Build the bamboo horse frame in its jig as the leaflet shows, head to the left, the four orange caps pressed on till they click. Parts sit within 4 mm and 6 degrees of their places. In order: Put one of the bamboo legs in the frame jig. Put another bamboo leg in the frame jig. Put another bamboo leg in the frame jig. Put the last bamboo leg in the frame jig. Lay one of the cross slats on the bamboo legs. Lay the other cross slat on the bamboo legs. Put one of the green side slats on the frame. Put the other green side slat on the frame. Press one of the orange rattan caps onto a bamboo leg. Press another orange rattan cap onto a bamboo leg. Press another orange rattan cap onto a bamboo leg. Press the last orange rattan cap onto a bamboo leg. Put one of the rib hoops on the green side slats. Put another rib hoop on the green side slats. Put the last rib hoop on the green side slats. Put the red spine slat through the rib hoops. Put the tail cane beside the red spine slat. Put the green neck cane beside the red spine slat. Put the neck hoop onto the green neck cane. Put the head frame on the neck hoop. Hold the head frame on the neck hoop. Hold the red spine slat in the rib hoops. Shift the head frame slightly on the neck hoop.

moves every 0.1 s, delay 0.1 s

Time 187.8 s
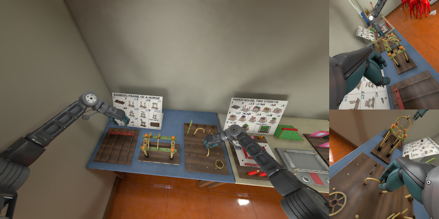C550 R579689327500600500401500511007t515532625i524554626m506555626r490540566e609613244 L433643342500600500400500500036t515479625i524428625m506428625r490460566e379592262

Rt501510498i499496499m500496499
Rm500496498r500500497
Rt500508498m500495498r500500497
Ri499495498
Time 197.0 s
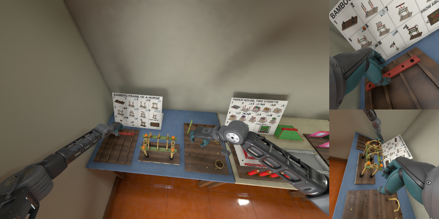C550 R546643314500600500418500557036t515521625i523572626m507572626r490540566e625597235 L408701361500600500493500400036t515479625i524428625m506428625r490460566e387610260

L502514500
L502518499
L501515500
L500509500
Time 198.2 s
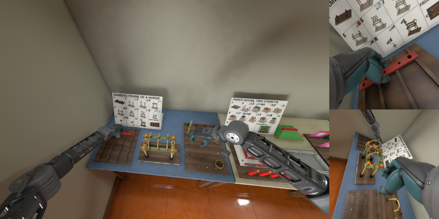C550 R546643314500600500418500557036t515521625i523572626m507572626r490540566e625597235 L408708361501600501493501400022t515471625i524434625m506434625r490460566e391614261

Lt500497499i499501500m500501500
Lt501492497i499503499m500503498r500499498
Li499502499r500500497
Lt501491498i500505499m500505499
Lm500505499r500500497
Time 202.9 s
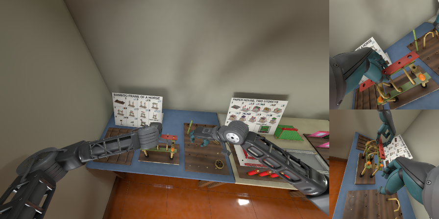C550 R546643314500600500418500557036t515521625i523572626m507572626r490540566e625597235 L490645323500600501490501401020t516471625i524436626m507436626r489458558e399603273

L500504500
L500504500
L500505500
L500505500
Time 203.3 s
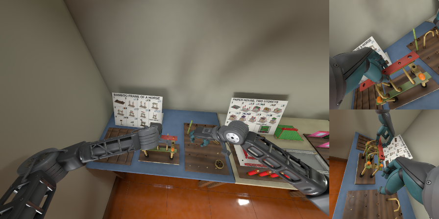C550 R546643314500600500418500557036t515521625i523572626m507572626r490540566e625597235 L490647323501600501490501400020t515471625i524436626m507436626r489458558e399603273

L500505500
L500504500
L500503500
L500500500
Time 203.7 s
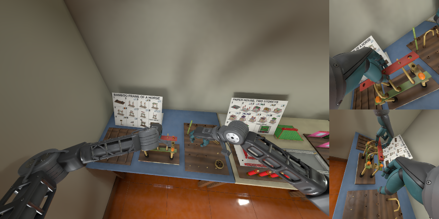C550 R546643314500600500418500557036t515521625i523572626m507572626r490540566e625597235 L490648323501600501490501400020t515471625i524436626m507436626r489458558e399604272

hold
hold
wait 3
Lt500494499i499503499m500504499
Lt500498500i500501500m500501500
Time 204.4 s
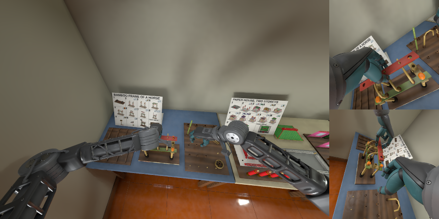C550 R546643314500600500418500557036t515521625i523572626m507572626r490540566e625597235 L490648323501600501490501400020t515471625i524436626m507436626r489458558e399604272

Lt500501500i500499500m500499500
L500500500t500503500i500496500m500496500
Lt500505500i500495500m500495500
Lt500508499i500493499m500493499r500501503
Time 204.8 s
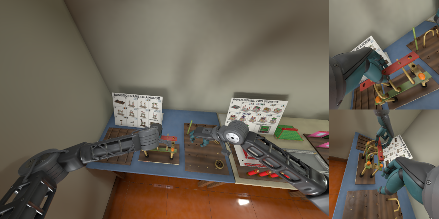C550 R546643314500600500418500557036t515521625i523572626m507572626r490540566e625597235 L490648323501600501490501400023t515472625i524434626m507434626r489458558e399604272

Lt500505499i500496499m500496499r500501505
Li500498500r501501505
R500501501t500506500i500494500m500495500 L500498500r501501505
R503504507500504500500t500504499i500498499m500498499 L500491500t500499500
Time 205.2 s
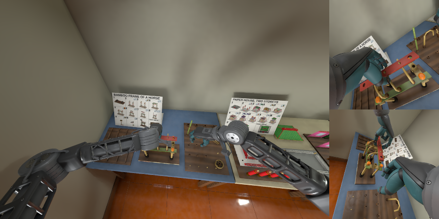C550 R546643314500600500418500557036t515521625i523572626m507572626r490540566e625597235 L490648323501600501490501400035t515479624i524428625m507428625r490459563e399604272

R506508515500508501500t500505500i500495500m500495500 L499483500500501500500
R510514528500514501500t500503499i500499499m500499499 L494473502500503500500
R514519538500519501500t500502500i500497500m500498500 L487468505500507500500
R516523546499523502500i500499500 L477473508500515500500
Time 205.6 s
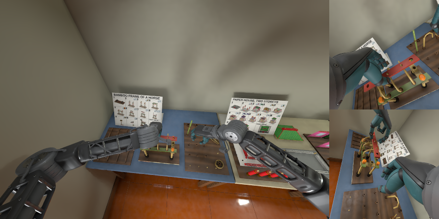C550 R548646320499600500424499565026t515526624i523568625m507567625r490540566e624598236 L489642323501600501488501401035t515478624i524428626m507428625r490460566e398602273

R519526550500525502500t500499500i500501500m499500500 L469483510500523501500
R520527552500526502500t500501500i500501500m500499500 L464491511500528501500
R519527551500527501500t499500500i500499500 L462493513500529500500
R518527550500527501500e474509523 L460495514499529500500
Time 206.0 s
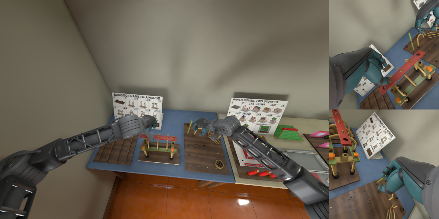C550 R556656339496600499450498586025t515527624i523568625m506567625r490540566e617603243 L479634327500600501461501408034t515478624i524428626m507428625r490460566e386595267

R517528546500525501500 L459495514499529500500
R513529534501517501500 L460494513500529500500e481487484
R508528520501509500500 L461495513500529500500e486489488
R504523508501504500500 L461495513500529500500
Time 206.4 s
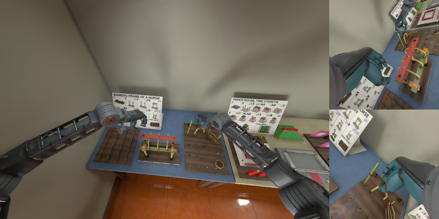C550 R561666355493600500480498598023t515527624i523566625m507566625r490540566e604606249 L461631330500600500428500431034t515478624i524428626m507428625r490460566e374589258

R501515503 L461495513500529500500
R500507501 L461495512500529500500
L462496512500529500500
R500501500 L466496511500526500500
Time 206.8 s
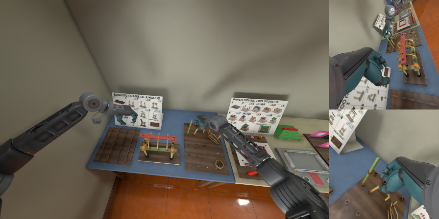C550 R562672357493600501484498599023t515527624i523566625m507566625r490540566e601609250 L446629336500600500406500465034t515478624i524428626m507428625r490460566e372587256

L472495509500522500500
L480497506500516501500
L487499504500510501500
L493500502500506501500
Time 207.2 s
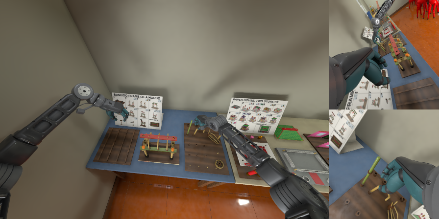C550 R562673357493600501484498599023t515527624i523566625m507566625r490540566e601609250 L434627340501600500400501495034t515478624i524428626m507428625r490460566e376587260

L496500501
hold
L499500501
hold
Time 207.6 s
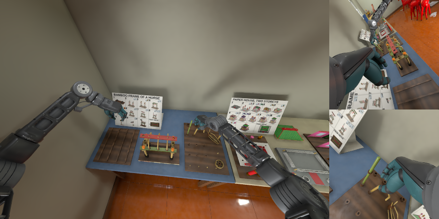C550 R562673357493600501484498599023t515527624i523566625m507566625r490540566e601609250 L432627340500600500400500500034t515478624i524428626m507428625r490460566e377587261

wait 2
R503506500500500499500
R504513500
R503520499500501499500
R501522499
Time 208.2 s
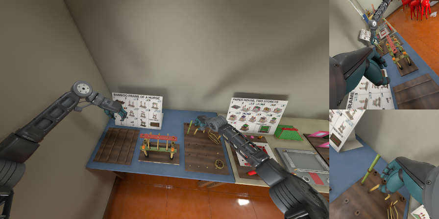C550 R563675357494600501484498599023t515527624i523566625m507566625r490540566e601610250 L432627340500600500400500500034t515478624i524428626m507428625r490460566e377587261

R501521499
R500516500
R500508501
hold
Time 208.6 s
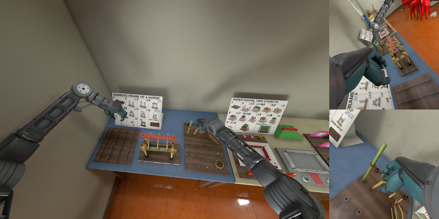C550 R563683357494600501485498599023t515527624i523566625m507566625r490540566e598612250 L432627340500600500400500500034t515478624i524428626m507428625r490460566e377587261

hold
Rt500504500i500495500m500495500
hold
Rt500504500m500495500
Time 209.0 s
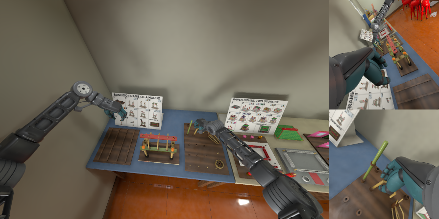C550 R563684357495600501485498599017t515530624i523563625m507563625r490540566e597613250 L432627340500600500400500500034t515478624i524428626m507428625r490460566e377587261

Rt500504500i500495500m500495500
Rt500504500i500495500m500495500
Rt500504500i500495500m500495500
Rt500504500i500495500m500495500
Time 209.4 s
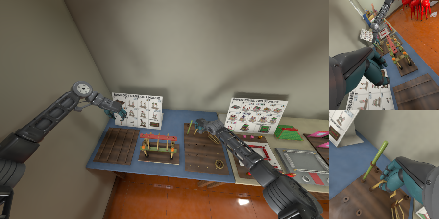C550 R563684357495600501485498599009t515534624i523558625m507558625r490540566e597613250 L432627340500600500400500500034t515478624i524428626m507428625r490460566e377587261

Rt500504500i500495500m500495500
Rt500504500i500495500m500495500
Rt500503499i500499499m500499499
Rt500504499i500499499r500500498
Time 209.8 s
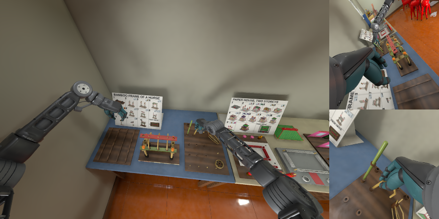C550 R563684357495600501485498599002t515536625i524554626m507553626r490540566e597613250 L432627340500600500400500500034t515478624i524428626m507428625r490460566e377587261

Rt501504498r500500497
Rm499499499
Ri499498499m499498499r500500497
hold
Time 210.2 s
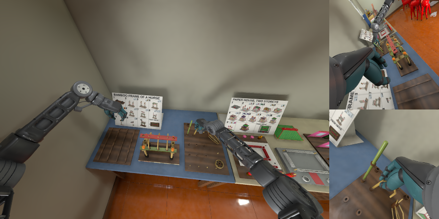C550 R563684357495600501485498599002t515537624i524555625m506554625r490540563e597613250 L432627340500600500400500500034t515478624i524428626m507428625r490460566e377587261

hold
R500491500
R500480500
R499465499
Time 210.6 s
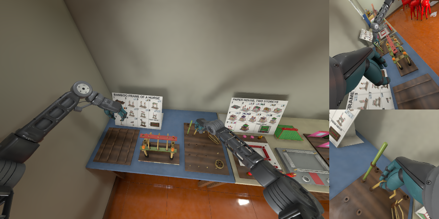C550 R563682357494600501484498599002t515537624i524555625m506554625r490540561e598612250 L432627340500600500400500500034t515478624i524428626m507428625r490460566e377587261

R497456497
R488451491e517482498
R479452485499500499500
R471456479t499503500r500501500
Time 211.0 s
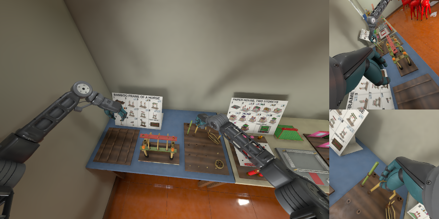C550 R561665357495600502484497599002t516537624i524554625m506554625r490540561e605608251 L433628342500600500400500500034t515478624i524428626m507428625r490460566e378588263

R467459476
R465460475
R465460476500500499500
R465460476
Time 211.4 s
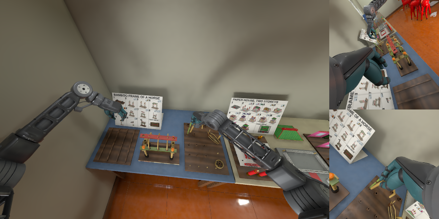C550 R548648347495600501484498599002t515537624i524554625m506554625r490541561e609604251 L433628342500600500400500500034t515478624i524428626m507428625r490460566e378588263

R465460476499499499500
R465460476499499499500e494487512
R465460476
R465461475
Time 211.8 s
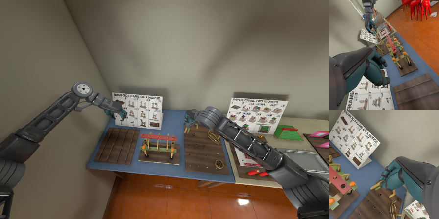C550 R533632338497600501483499599002t515537624i524554625m506554625r490541561e607600254 L433628342500600500400500500034t515478624i524428626m507428625r490460566e378588263

R465461475499500499500
R465462476
R466466477500499499500
R474486482500499499500
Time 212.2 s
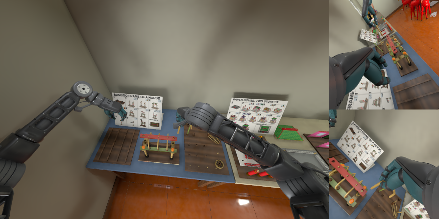C550 R519617328498600500483499599002t515537624i524554625m506554625r490541561e602596260 L433628342500600500400500500034t515478624i524428626m507428625r490460566e378588263

R482505488
R492514494t499503499i500497500
R497511498
R500506500
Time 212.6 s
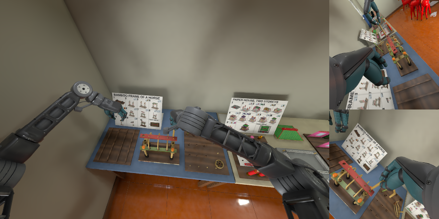C550 R513618323499600500482500598001t515537624i524554626m506554625r490541561e597596263 L433628342500600500400500500034t515478624i524428626m507428625r490460566e378588263

R500503500
hold
hold
hold
R501500499500504502500
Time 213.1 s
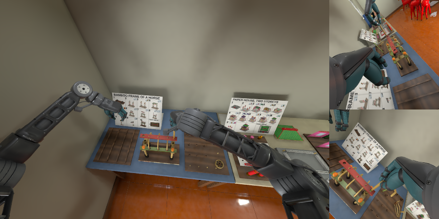C550 R513619323499600500482500598001t514537624i524553626m506554625r490541561e597597263 L433628342500600500400500500034t515478624i524428626m507428625r490460566e378588263

R502500498500507503500
R502500498499506503500
R502500499499504502500e501498500
R501500499t501504499i499498499m500498500
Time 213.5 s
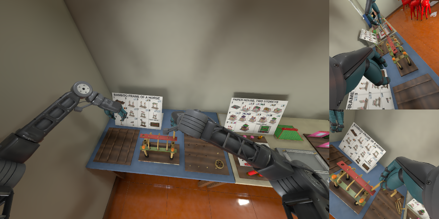C550 R513619323495600500489500599001t514537624i524553626m506554625r490541561e598597262 L433628342500600500400500500034t515478624i524428626m507428625r490460566e378588263

hold
R500500499500501500500
R500500500
hold
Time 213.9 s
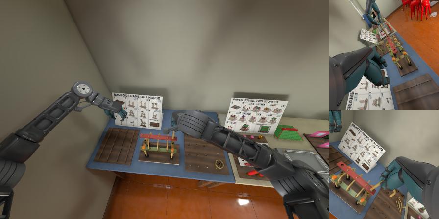C550 R514619322495600499492500600001t515537624i524553626m506554626r490541561e598597262 L433628342500600500400500500034t515478624i524428626m507428625r490460566e378588263

hold
R500499500501499499500
R499499500502498497500
R499499500502498496500
